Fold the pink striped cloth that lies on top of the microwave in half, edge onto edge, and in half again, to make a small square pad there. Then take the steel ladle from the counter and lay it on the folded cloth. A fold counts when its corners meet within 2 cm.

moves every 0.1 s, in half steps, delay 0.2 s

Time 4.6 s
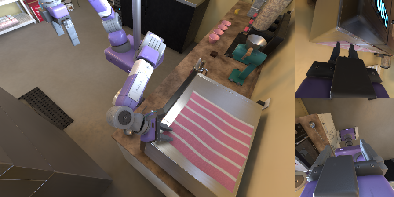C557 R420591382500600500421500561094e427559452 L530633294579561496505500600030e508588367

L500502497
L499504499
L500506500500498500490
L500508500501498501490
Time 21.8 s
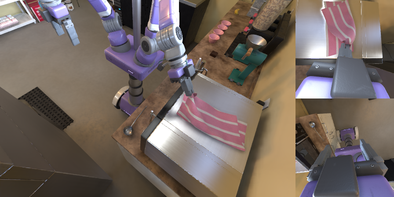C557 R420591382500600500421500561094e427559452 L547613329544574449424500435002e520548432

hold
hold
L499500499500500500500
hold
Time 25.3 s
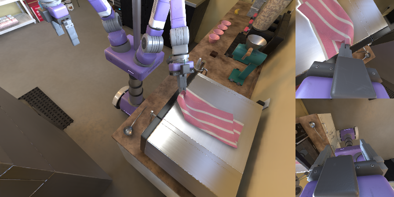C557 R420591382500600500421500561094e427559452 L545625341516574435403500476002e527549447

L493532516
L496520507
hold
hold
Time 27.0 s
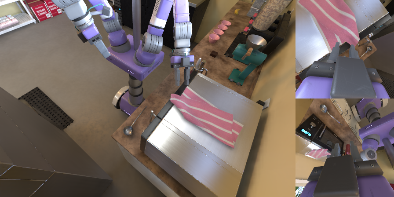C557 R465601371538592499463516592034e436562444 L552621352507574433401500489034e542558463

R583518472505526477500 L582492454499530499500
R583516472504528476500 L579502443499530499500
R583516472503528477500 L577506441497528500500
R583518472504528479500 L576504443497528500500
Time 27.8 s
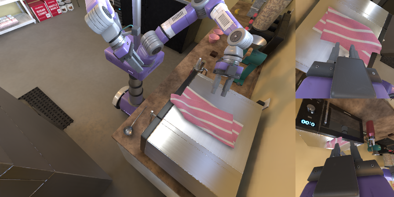C557 R505610358565574481513513598034e444564440 L590619330473571435407499538034e580581438

R587534457503522480500 L538524456
R583536456503522483500 L522528463499502499500
R575534458501520484500 L513524473
R566532461501518484500 L508518483
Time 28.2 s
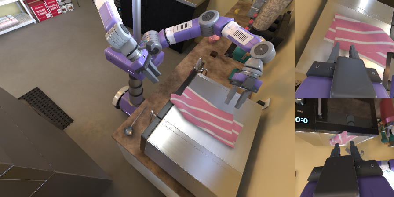C557 R522617350570566473530507595034e453571433 L598624321467571438412499547034e585592423

R554526468501516487500 L506510491500498500500
R542520474501512490500
R531514480499508493500
R523512486500508494500
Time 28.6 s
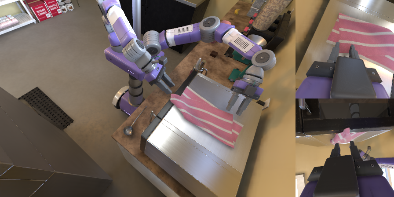C557 R536623342572560465543501590034e461578428 L600627318467571438411500547034e585594421

R513506493
hold
hold
hold
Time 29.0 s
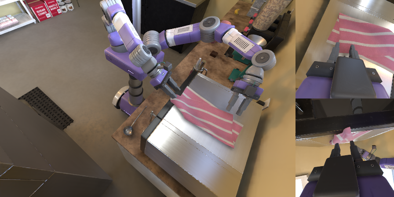C557 R540626339573558462547499588034e463580427 L600627318467571438411500546034e585594421

R503514503500504500494 L499512499500500500494
R506526503500510500500 L499524499
R507528504500510500500 L499526501
R504522504500506500500 L501522501
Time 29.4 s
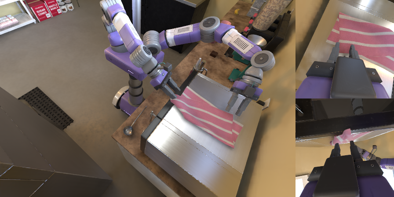C557 R540629340571558460550500587034e463579428 L599629318467571438411500546034e586595421

R501518501 L500516500
R499514499500502500500 L500512500
R500512500 L500510500
R500508500 L500510500
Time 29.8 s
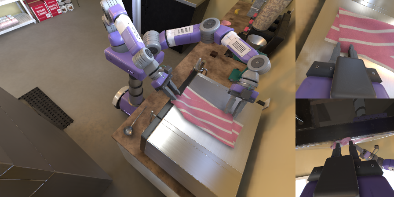C557 R541633340570557457553500585028e463580427 L599633318467571437411500546028e587596422

hold
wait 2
R501504499
R501506499500500500490 L500510500501500499490
R501506499500500500490 L500510500501500499490
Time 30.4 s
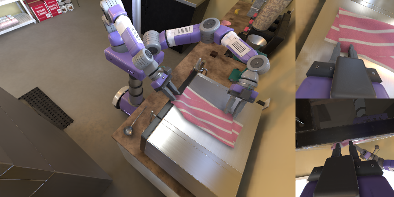C557 R541633340570557457553500585028e463580427 L599633318467570437411500546028e587596422

R501506499501500501490 L500510500503502500490
R501506499501500501490 L503510500503502500490
R501506499501500501491 L504510499501500499491
R501506499501500501491 L504510499501498499491
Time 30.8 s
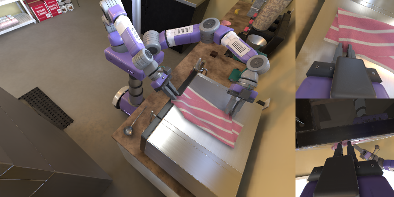C557 R541633340570557457553500585018e463580427 L599633318466570437412500547018e587597422

R501506499500500500491 L504510499501500499495
R501506499500500500495 L504510499501500499500
hold
hold
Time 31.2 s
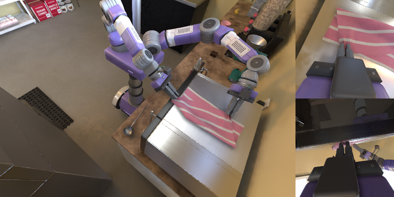C557 R541633340570556456553500585008e463580427 L599633318467570437412500547008e587597422

hold
hold
hold
hold
hold
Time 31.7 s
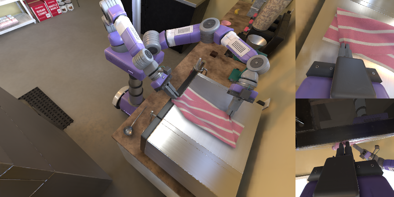C557 R541633340570556456553500585002e463580427 L599633318467570437412500547002e587597422

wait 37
R506486497 L503490491500496500500
R510468496500502500500 L504468484499494501500
R511452494499504499500 L501448476496492501500
R510448496499504499500 L500442475493490501500
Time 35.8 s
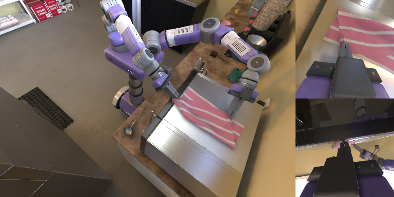C557 R542630340570557456553500585002e464579428 L600630316468570436410500544002e586595421

R511446494497504497500 L498436467493490501500
R514450491497504497500 L501436462493488501500
R514452486497504497500 L498438453492488503500
R511454486497504497500 L494440449492488503500
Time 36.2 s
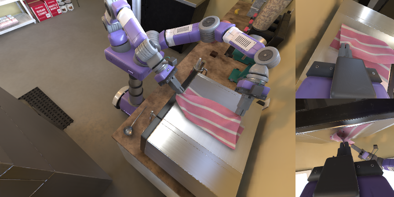C557 R545618338569555453556500583002e468577431 L600616309472566430407500537002e582591416

R507456484499506496500 L487442448493488501500
R506456483499506496500 L483448449493488501500
R503458483497504497500 L480454452493490501500
R501460484497504497500 L480460455493490501500
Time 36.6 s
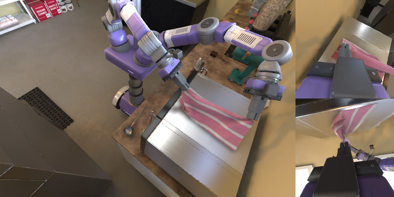C557 R547608335569552450559500581002e472579431 L597603298477562425404500529002e577589406

R500464486 L480464458494490503500
R500470489499502499500 L481472465494492503500
R500482492499502499500 L489484480
R501494499
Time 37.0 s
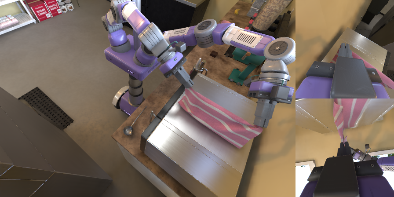C557 R547600332569550447561500579002e474583429 L593596289481558421403499523002e572587398

hold
hold
hold
hold
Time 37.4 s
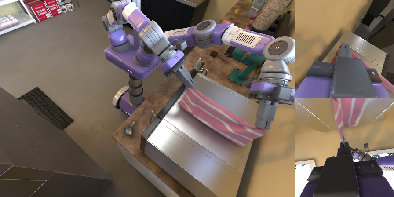C557 R547599332569550447561500579002e474583429 L592595288482558420402500522002e572587398

hold
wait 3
L501500499
hold
R496494493499504499500 L494498489499498499500
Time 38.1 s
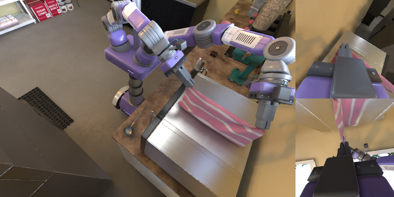C557 R547599332569550447561500579002e474583429 L592595288482558420403500522002e572587398

R490486482497508497500 L483494475497494500500
R483482475494510494500 L474494463496492501500
R479484470493512493500 L473494459494492500500
R474490466493514493500 L473500459494492500500
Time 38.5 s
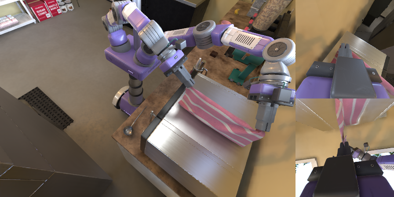C557 R545597328567547442565501576002e474584428 L589594283484556419402500519002e570587395

R471502463493514493500 L473506462494492500500
R469516461493514493500 L473514465493490501500
R466528461493516493500 L476522470493490501500
R469538466493516493500 L479528476494492500500
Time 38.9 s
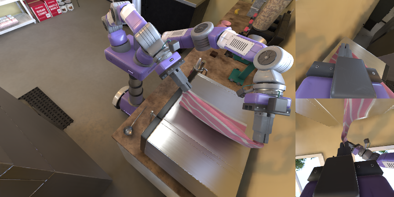C557 R539597320563540433573501569002e472584427 L583595275489552416401500512002e568587393

R472538472493514493500 L481528479494492500500
R477536478493512493500 L483526480494492500500
R483532480494510494500 L484524482494494500500
R489520489497508497500 L489516489
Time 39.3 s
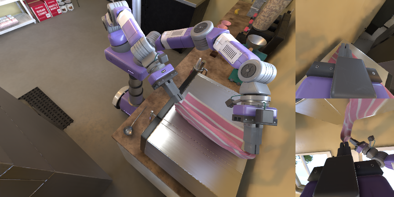C557 R532605314557533425580500561002e468584426 L579602270495549413400500506002e567586393

R496508496 L497508497
L501502501500498500500
L501500501
L500498500500500500500
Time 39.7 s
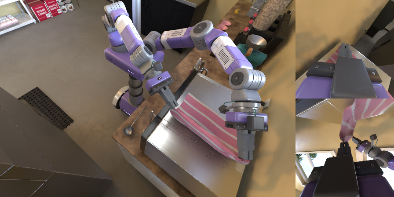C557 R531608312555531422582500558002e467584425 L577604268496547412400500505002e567586393

hold
hold
hold
hold
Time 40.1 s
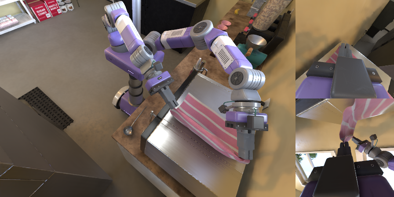C557 R531608312555531422582500558002e467584425 L577604268496547412400500505002e567586393

hold
hold
R510490510501498501500 L509490506503502500500
R521480521504496504500 L517480511507504499500
R529480531506496506500 L524478521507508499500
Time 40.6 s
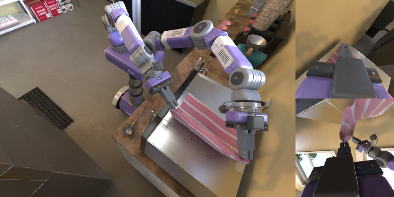C557 R532607313555532423581500558002e468584426 L578603269495548412400500505002e567586393

R533486535507496507500 L531484531508508500500
R537494536509496506500 L541494541510508499500
R538504538509496506500 L546506548511510497500
R538514541509496508500 L547516549511510497500
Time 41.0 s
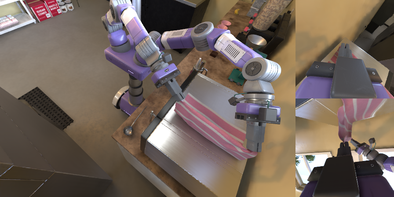C557 R540604321556539427579500561002e474581431 L586600277490555417401501512002e569587394

R541518541509494508500 L546522548513510498500
R537522536510494507500 L543528545513510498500
R533528532510496507500 L537534539510510499500
R530532529510496507500 L530536532510508499500
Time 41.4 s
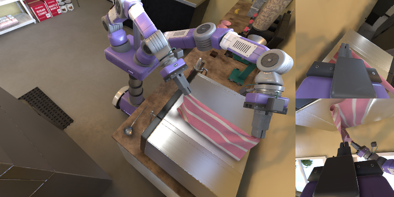C557 R548609330557547433577500564002e480579435 L596605287484562423402501520002e573590396

R526534525507494507500 L527538529510508499500
R520532520506494506500 L521538524510508499500
R514528514506498503500 L519534518508506500500
R509516508504498501500 L510520510
